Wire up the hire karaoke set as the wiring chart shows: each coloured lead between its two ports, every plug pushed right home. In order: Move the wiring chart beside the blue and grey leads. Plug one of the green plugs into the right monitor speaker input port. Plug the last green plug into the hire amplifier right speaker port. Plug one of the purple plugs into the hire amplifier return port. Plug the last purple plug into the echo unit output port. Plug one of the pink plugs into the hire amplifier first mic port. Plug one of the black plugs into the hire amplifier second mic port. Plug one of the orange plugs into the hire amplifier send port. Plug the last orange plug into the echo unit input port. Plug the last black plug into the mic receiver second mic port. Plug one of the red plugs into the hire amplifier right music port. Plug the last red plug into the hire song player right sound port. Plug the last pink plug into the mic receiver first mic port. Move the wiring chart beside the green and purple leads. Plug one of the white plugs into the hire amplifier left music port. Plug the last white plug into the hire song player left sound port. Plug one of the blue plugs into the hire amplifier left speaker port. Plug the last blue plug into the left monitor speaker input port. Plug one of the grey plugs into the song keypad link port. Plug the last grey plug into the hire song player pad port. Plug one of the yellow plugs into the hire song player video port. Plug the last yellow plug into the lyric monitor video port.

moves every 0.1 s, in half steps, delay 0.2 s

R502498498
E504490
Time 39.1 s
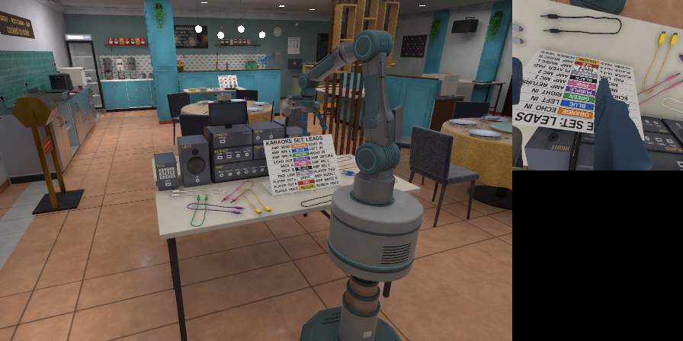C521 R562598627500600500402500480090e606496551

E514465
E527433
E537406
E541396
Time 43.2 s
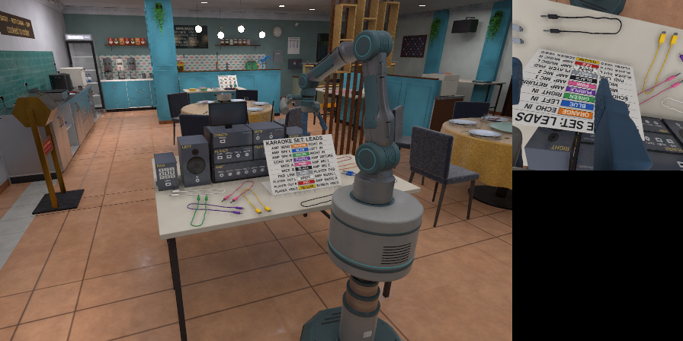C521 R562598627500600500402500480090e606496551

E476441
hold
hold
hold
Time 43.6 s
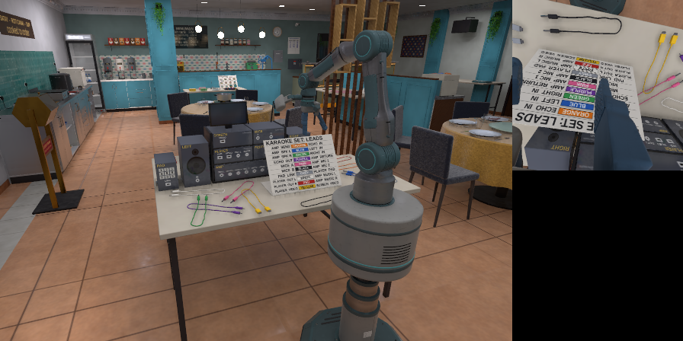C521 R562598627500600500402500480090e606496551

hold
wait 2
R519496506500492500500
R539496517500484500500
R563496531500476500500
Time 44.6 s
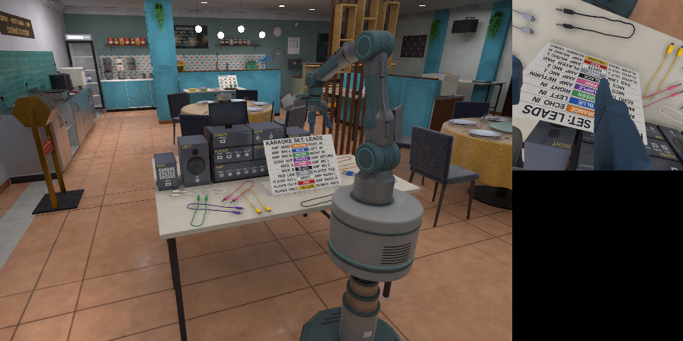C521 R574597634500600500407500464090e608496553

R579496542501466498500
R579498544501466498500
R580500547501468498500
R579500546501468498500
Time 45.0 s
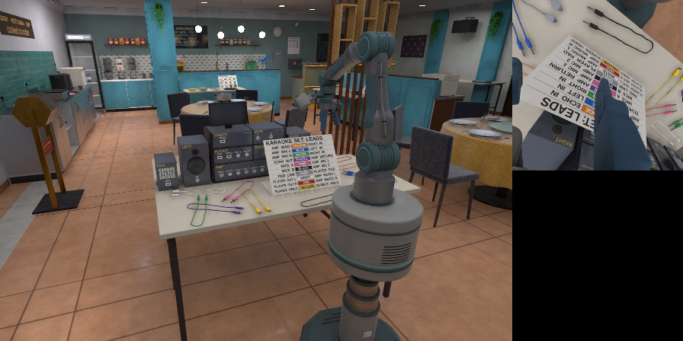C521 R590597643499600500419499441090e610497558

R578498542501466499500
R579496543501466499500
R577496544502466499500
R573500548500466497500
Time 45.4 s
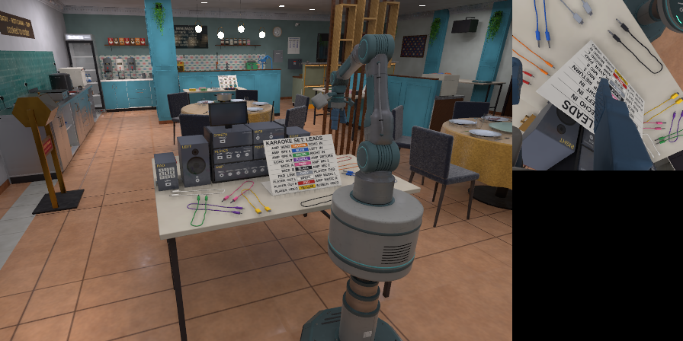C521 R606597653499600500436499423090e614499565

R565504548501468497500
R551510554502468499500
R538516559503466501500
R523524566501466502500
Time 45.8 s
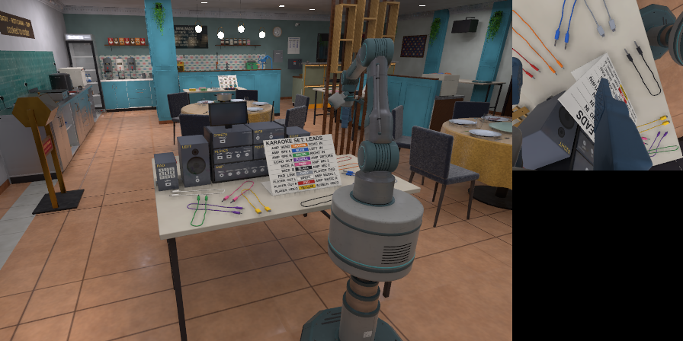C521 R622598663499600499457499410090e618502574

R516528571501468502500
R511528572501468502500
R511526569502468502500
R511528567502466502500
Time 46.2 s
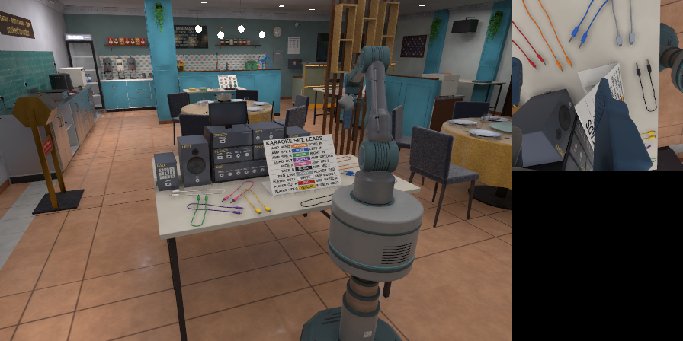C521 R628603678497600499481498402090e621510588

R512530567502466504500
R514534572502468504500
R513534573502468502500
R513532574502466502500
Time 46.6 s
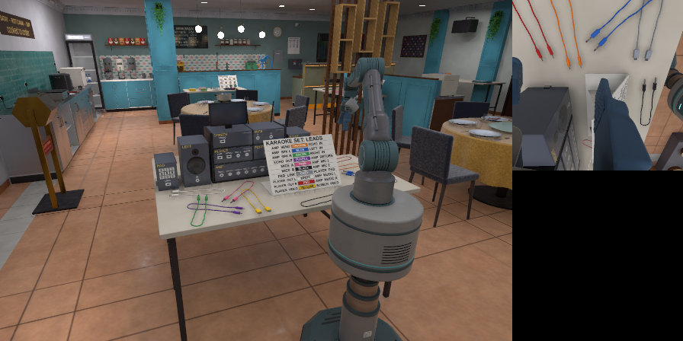C521 R631609693495600498506498400090e624521602

R513530571502468502500
R514526563502470502500
R512522551503474503500
R508518539503482503500
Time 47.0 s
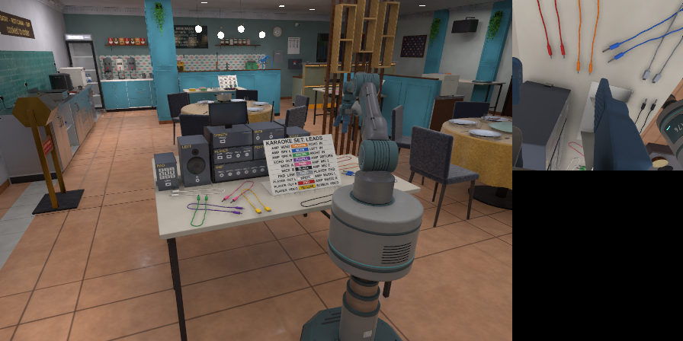C521 R634616709493600496530498405090e627539617

R504514526502488501500
R501506512
hold
R498496495502500501500
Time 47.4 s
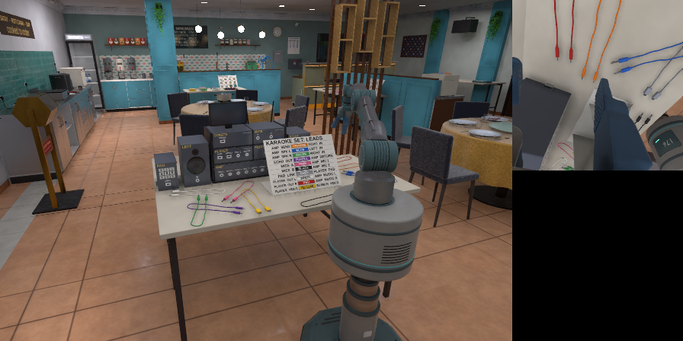C521 R636621718492600495544499410090e629557626

hold
hold
hold
hold
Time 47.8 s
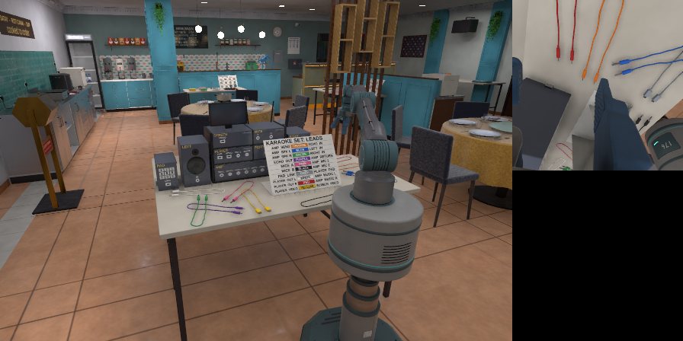C521 R636621719492600496545500411090e629558627

R496496494
R496494491
hold
R497496492
hold
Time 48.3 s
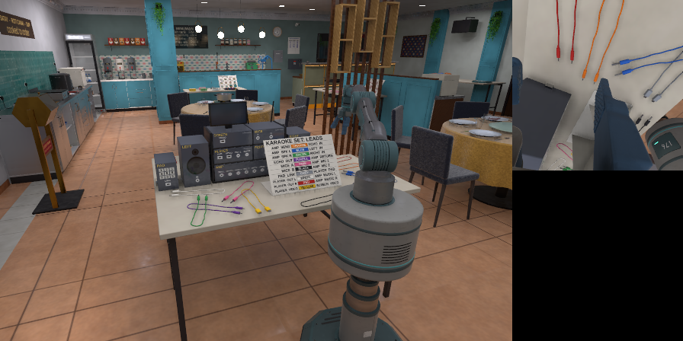C521 R636621719492600496545500411090e629557626

hold
E501500
E515504
E542510
E576517
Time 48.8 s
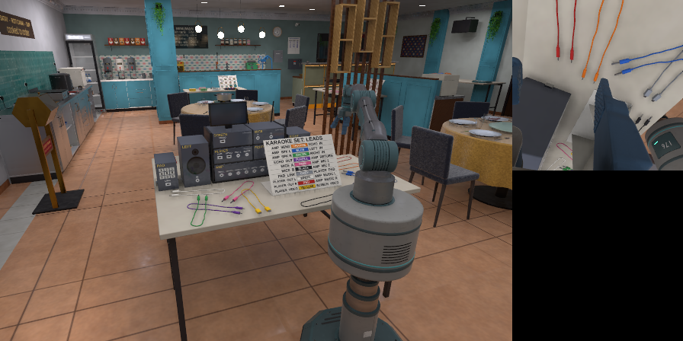C521 R636621718492600496545500411090e629556626

E608524
E629529
E636531
E628529
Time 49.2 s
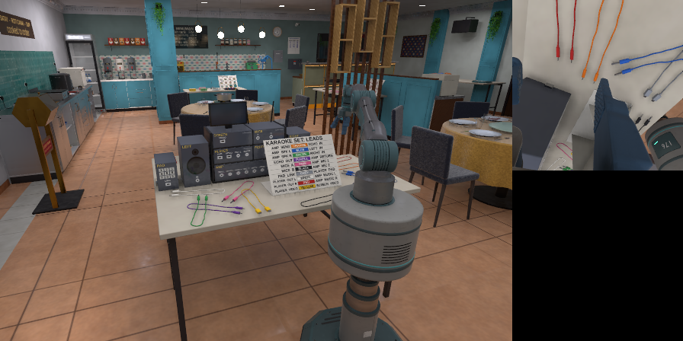C521 R636621718492600496545500411090e629556626

E604524
E569516
hold
hold
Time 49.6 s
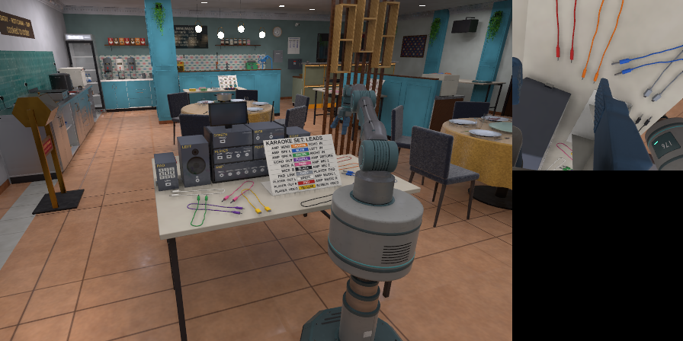C521 R636621718492600496545500411090e629556626

hold
hold
hold
hold
